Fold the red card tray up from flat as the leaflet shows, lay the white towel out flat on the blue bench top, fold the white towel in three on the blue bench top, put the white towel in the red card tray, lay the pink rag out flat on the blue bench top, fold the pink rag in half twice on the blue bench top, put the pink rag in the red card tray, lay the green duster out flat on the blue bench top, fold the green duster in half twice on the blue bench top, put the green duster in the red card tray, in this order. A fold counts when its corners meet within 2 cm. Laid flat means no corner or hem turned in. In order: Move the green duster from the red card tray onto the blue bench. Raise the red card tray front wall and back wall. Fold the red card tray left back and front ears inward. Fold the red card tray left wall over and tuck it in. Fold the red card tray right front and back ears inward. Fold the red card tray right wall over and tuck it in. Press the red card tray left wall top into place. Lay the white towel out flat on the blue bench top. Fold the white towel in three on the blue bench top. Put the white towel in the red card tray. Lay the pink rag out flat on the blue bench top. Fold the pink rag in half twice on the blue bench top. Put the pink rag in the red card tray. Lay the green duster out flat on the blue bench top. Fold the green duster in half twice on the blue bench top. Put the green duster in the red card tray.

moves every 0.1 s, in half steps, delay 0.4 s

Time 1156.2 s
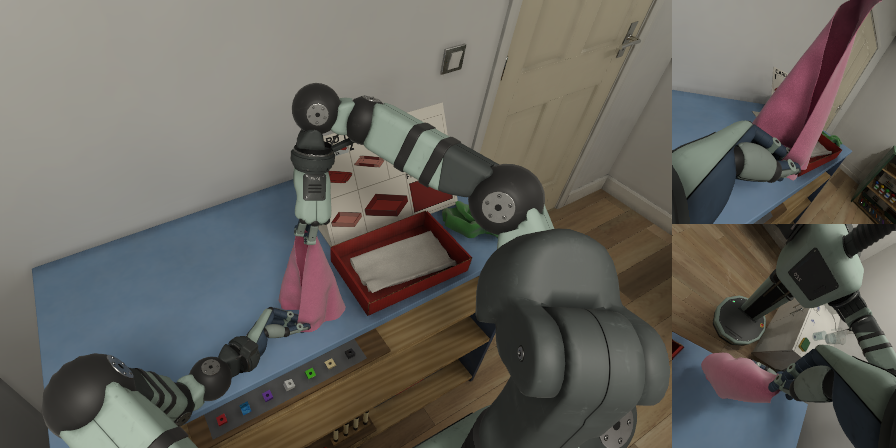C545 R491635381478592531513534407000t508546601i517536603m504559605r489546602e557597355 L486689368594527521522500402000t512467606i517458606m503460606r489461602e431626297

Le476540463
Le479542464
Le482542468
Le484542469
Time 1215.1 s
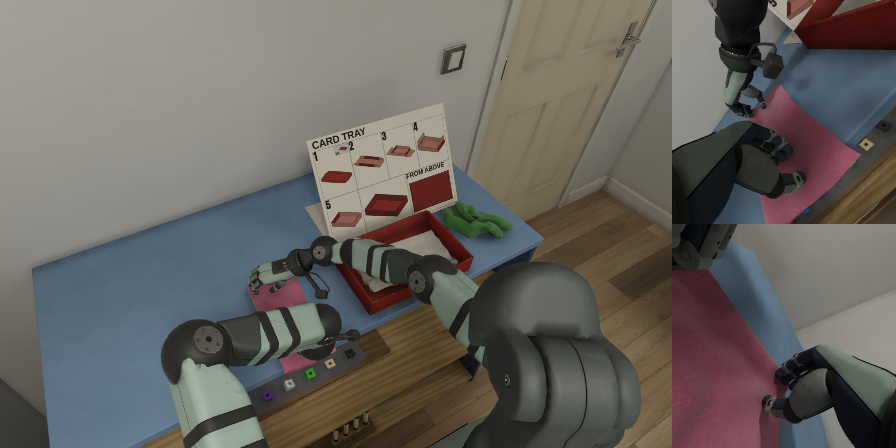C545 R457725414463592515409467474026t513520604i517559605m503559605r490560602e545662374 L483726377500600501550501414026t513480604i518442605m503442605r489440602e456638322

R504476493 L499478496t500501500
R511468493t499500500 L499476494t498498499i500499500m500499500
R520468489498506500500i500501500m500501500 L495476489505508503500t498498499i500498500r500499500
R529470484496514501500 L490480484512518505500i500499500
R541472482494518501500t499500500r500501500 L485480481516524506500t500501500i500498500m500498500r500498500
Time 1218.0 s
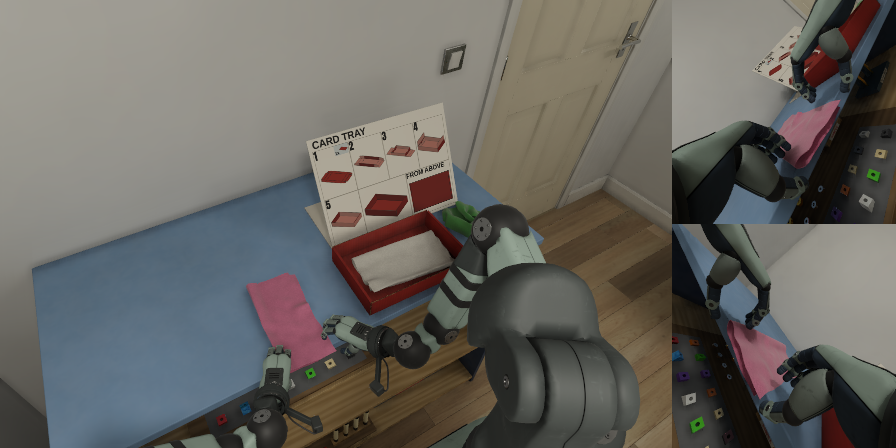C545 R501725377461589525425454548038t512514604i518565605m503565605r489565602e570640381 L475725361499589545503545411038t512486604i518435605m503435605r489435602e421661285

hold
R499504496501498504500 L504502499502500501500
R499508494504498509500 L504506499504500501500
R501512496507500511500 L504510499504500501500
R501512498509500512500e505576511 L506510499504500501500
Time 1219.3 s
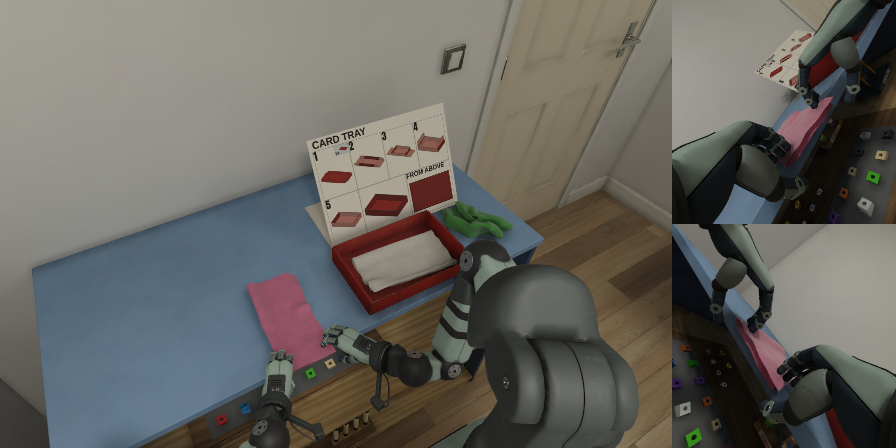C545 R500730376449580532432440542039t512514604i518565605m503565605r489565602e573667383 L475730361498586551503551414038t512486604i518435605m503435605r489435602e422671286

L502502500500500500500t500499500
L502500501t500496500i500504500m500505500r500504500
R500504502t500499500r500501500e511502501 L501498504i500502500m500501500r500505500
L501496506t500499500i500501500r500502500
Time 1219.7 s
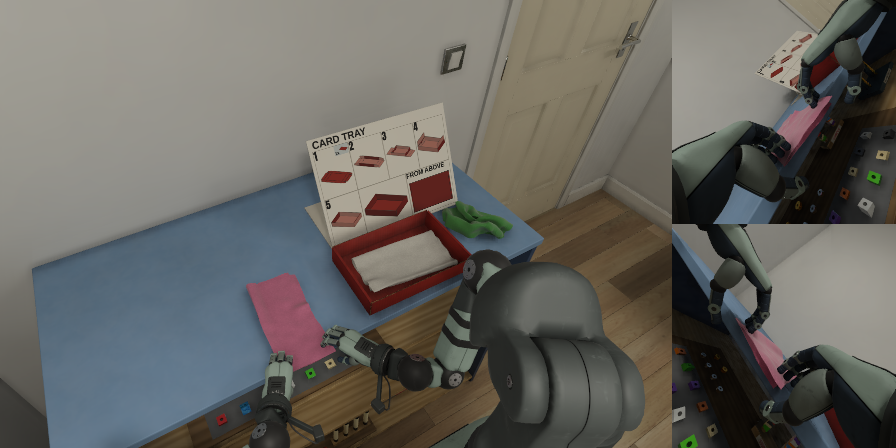C545 R500731376447578533434438542040t512514604i518566605m503567605r489565602e574669383 L475730361498586551503551414039t512486604i518435605m503434605r489435602e422671286

R500504502i499500500e513502501 L501496506t500498500i500502500m500503500r500501500
R500504502t500499500m500499500r500501500 L503496505t500496500i500506500m500506500r500504500
R500504502499500496500e515496502 L505496503t500495500i500509500m500510500r500505500
R500504502499500494500t501498500i500501500m500499500r500502500 L504494501t500493500i500511500m500511500r500508500
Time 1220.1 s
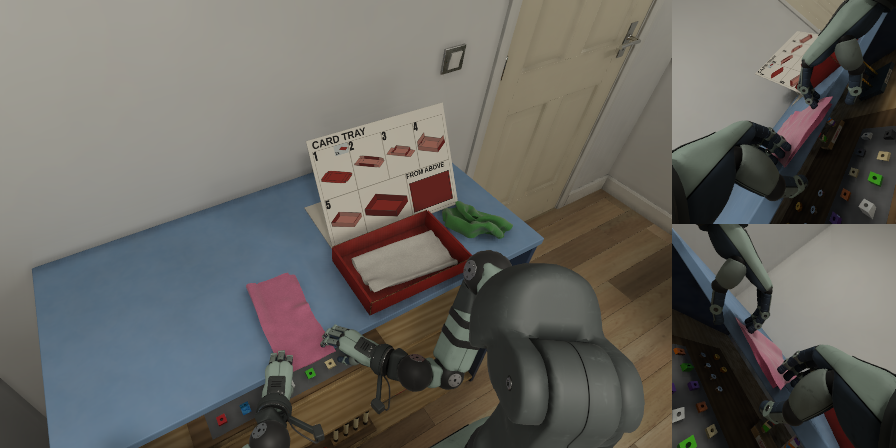C545 R500731376447578533434437542040t512513604i518566605m503567605r489566602e575670383 L475730362498586551503552414034t512483604i518437605m503436605r489439602e422671287

R500504500497500495500t501499500r500501500 L504494499t500496500i500505500m500506500r500505500
R500504500t500498500i500502500m500501500r500502500 L504496499t500496500i500506500m501506500r500505500
R500504500497500497500i500502500 L502496501t500496500i500506500m501506499r500505500
R500504502497500497500 L502494501t500496500m500506500r500505500
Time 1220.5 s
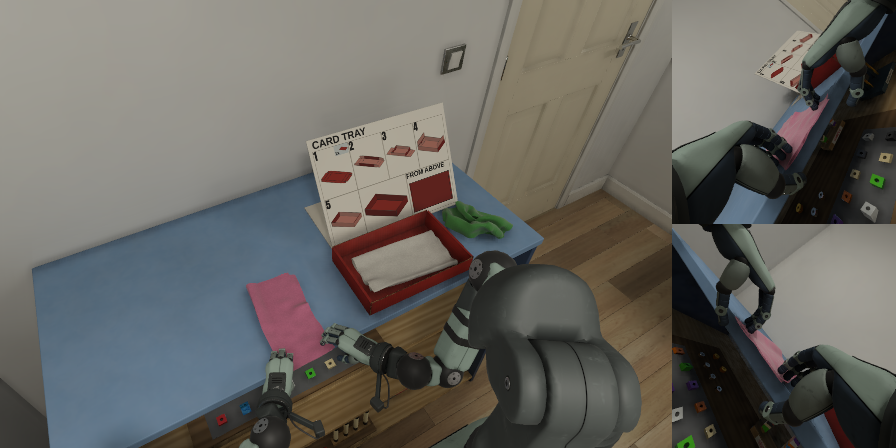C545 R499731377448578533434438542042t512512604i517566605m503567605r489567602e578669383 L476729363498586551503551414025t513480604i518443605m503442606r489442602e422670287

Lt500495500r500505500
Ri501501500 Lt500495500m500503500r500503500
Ri501500500 Lt500498499i500503499m500502499r500502500
Rm499498500 Lt501491497i500508498m500505498r500505500
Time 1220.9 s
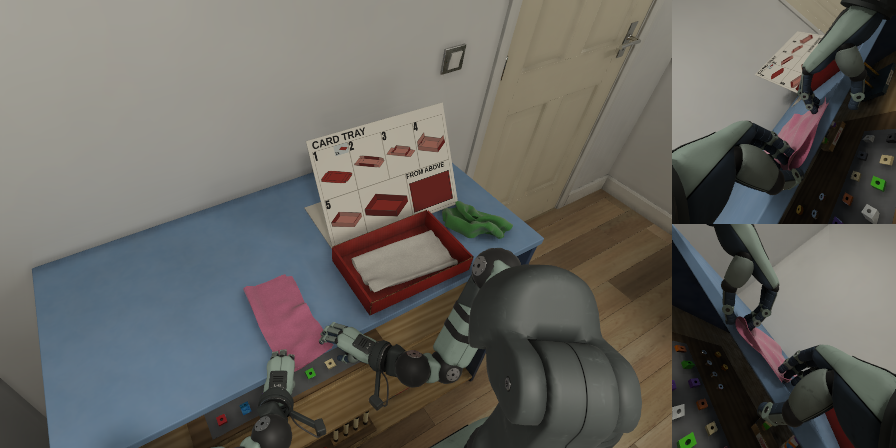C545 R499731378449580532432440543046t512511604i517569605m504569605r489569602e578667384 L476728363498586551503551414012t513475605i518450606m504449606r489449602e422669288

Lt501484494i499512496m500507497r500507500
Rm499497500 Lt502482493i499512495m501507497
Ri500499500
Rm500497500 Lt502484493i499511495r500502500
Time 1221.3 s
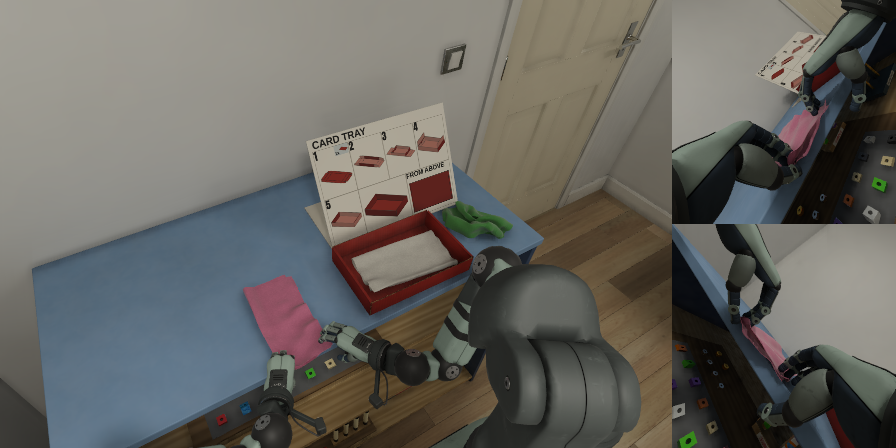C545 R499731378449580532432440543047t512510604i518570605m504570605r489569602e578667384 L476727363498586551503551414005t513471604i518453605m503452606r489453602e422669288

hold
Ri499499500m500496500 L502502500
L502500500m500506498
Ri499498501
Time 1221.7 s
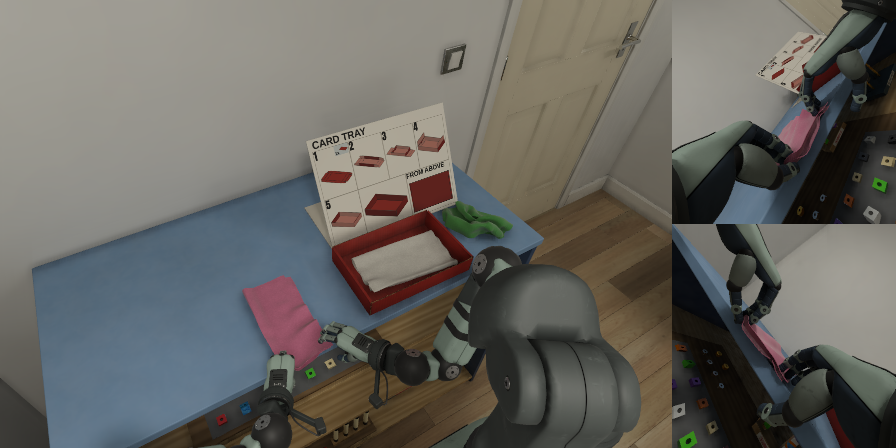C545 R499731378449580532432440543046t512510604i518569605m503570605r489569602e578667384 L476727363498586551503551414000t512467603i517455605m504455605r489460602e422669288

hold
Li500512495r500501500
Ri500498500
R503504497m501496500 Lt502484493
hold
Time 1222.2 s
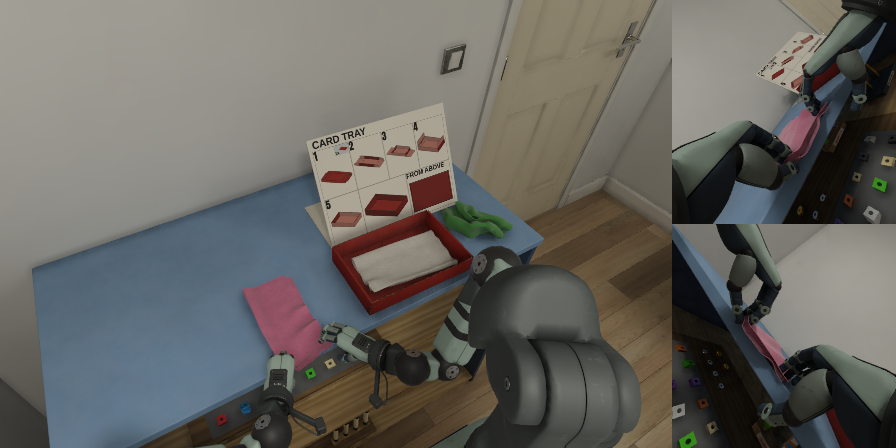C545 R499731378449580532432440543046t512510604i517569606m503569605r489569602e578667384 L476727363498586551503551414000t512467603i517455605m504455605r489460602e422668288

hold
Ri500499499
R501504496497500497500t500502500i500498499r500498500
R497500497494500491500i500499500m500498500r500495500
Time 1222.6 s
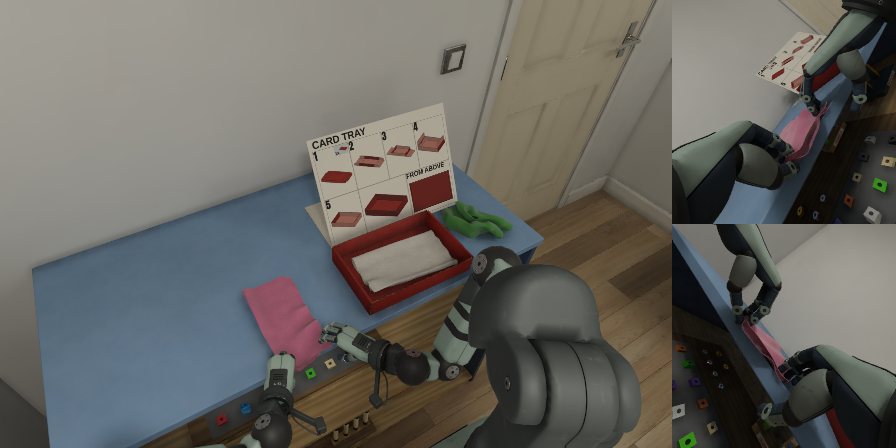C545 R499731378449580532432440543046t512510604i517569606m504569606r489569602e578667384 L476727364498586551503551414000t513467603i520456605m504455605r489461602e422668288

R495496497490500486500t501507499i500497500m500497499r500494500
R493496498489498482500t500501500i500498500m500498500r500499500
R496496501492500484500t500503500i500495500m500495500r500498500
R500496502495502489500t500503500i500495500r500496500
R500498502t500504500i500495500m500495500
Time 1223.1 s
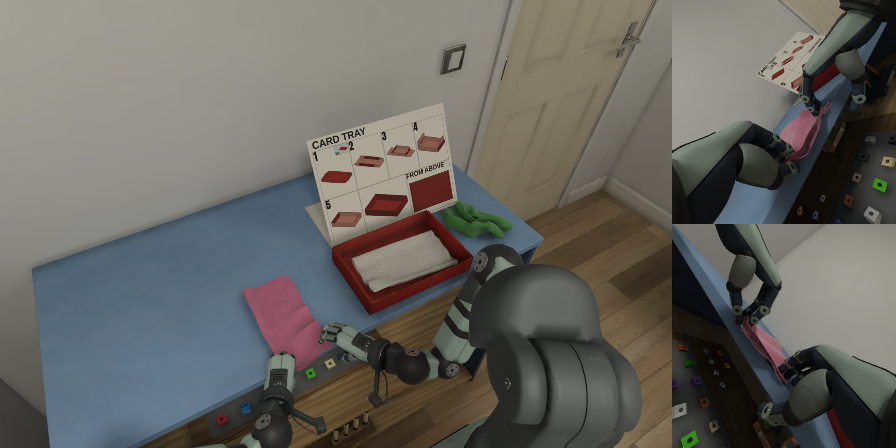C545 R499731378452583530430444544044t512512604i517568605m504569605r489566602e578661384 L476727364498586551503551414000t513467603i520456605m504456605r489461602e422668288

R500498502t500504500i500495500m500495500r500495500
Rt500504500i500495500m500495500r500495500
R501500496i500495500m500495500
R500500494t500503500i500494500m500495500r500495500
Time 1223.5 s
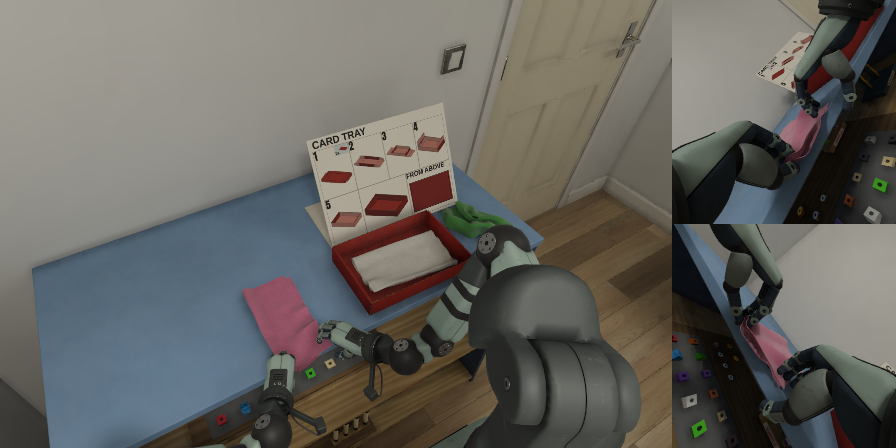C545 R498729378460588526426452547036t513516604i517564605m504566605r489562602e577651384 L476727363498586551503551414000t513467603i520456605m504456605r489461602e422668288

R500500494t500503500i500494500m500494500
Rt500503500i500494499m500494499
R503500495t500504500i500495499m500494499
R503502495m500494499
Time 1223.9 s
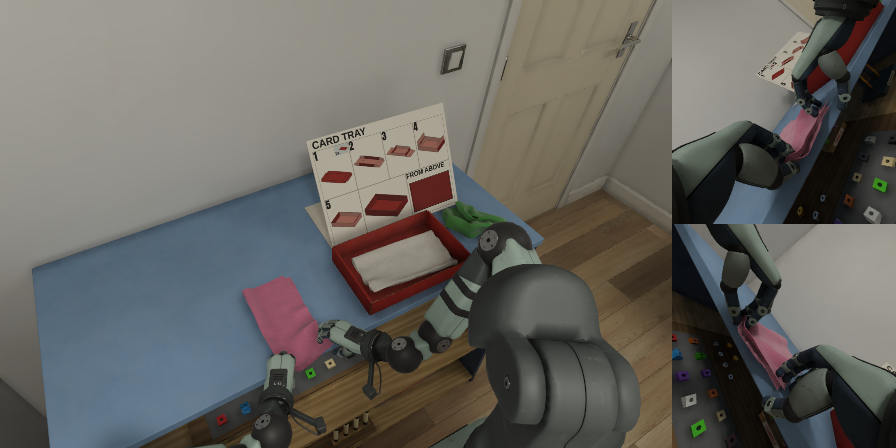C545 R497729378460588526426452547028t513520604i517560606m504562606r489557602e577651384 L476727363498586551503551414000t513467603i520456605m504456605r489461602e422668288

Rt500504499i500496499m500498499r500497500
Rt499500500i500498500m500498500r500500501
Rt500501500m500499500r500499500
Rt500508498i500495498m500497499r500498500
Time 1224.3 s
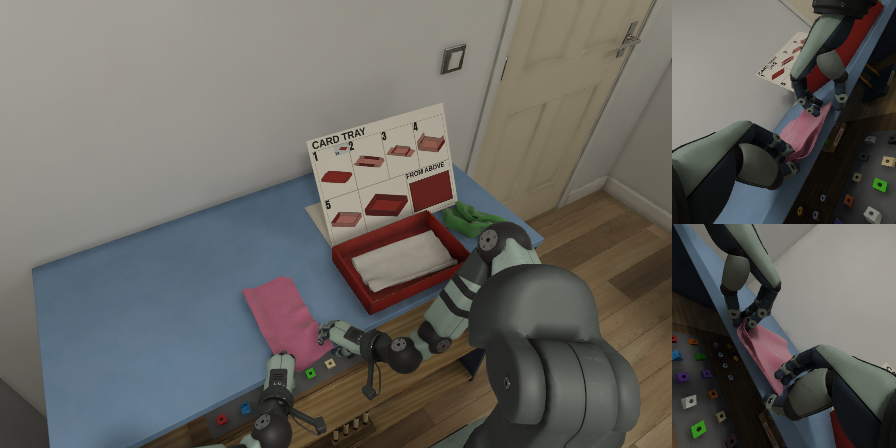C545 R497728378460588526426452547020t513523604i517556605m504557605r489554602e577650384 L476727363498586551503551414000t513467603i520456605m504456605r489461602e422668288

Rt501516495i500490497m500495498
R503502495500498502500t502518494i500488496m500493498
R506502492501498504500t501512495m500495499r500499500
R505502495503500503500t500503499i500494499m500498500r500498500
R503502495t500503499i499494498m500497499
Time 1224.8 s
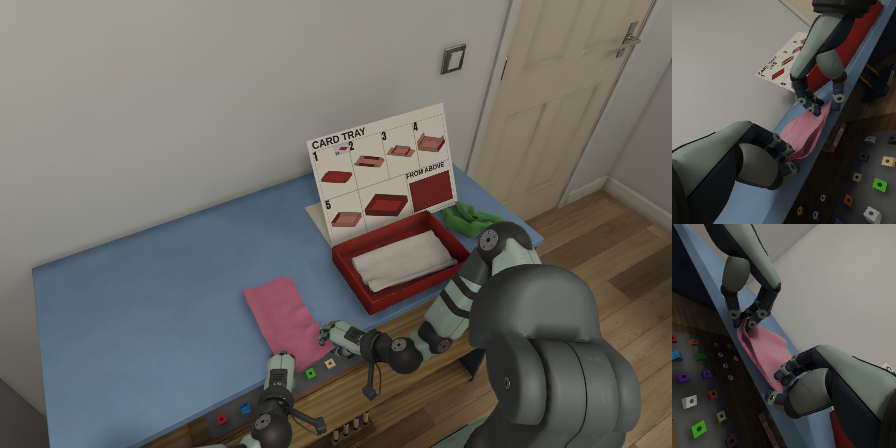C545 R497728378460588526426452547010t513532602i517553605m504555604r489551602e577650384 L476727363498586551503551414000t513467603i520456605m504456605r489461602e422668288

R503500495t500504498i499493498m500496499
R500498494t500506498i499492498m500496499r500498500
Rt500507497i500491497m500496499
R501500498500500502500t500508497m500496499
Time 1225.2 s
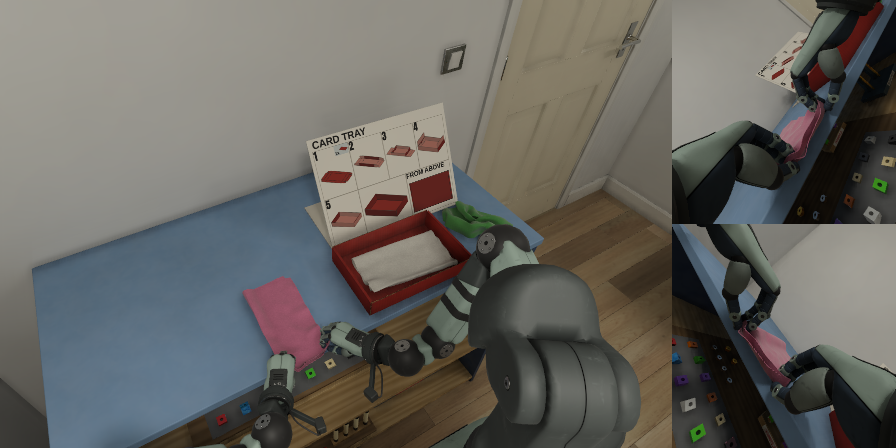C545 R498728377458587527427450546002t514537601i518550604m504553604r489549602e577653384 L476727363498586551503551414000t513467603i520456605m504456605r489461602e422668288

Rt501509497i500491497m500495499r500499500
hold
Rr500499500
R503500497t500510496i500490497m500494498r500498500
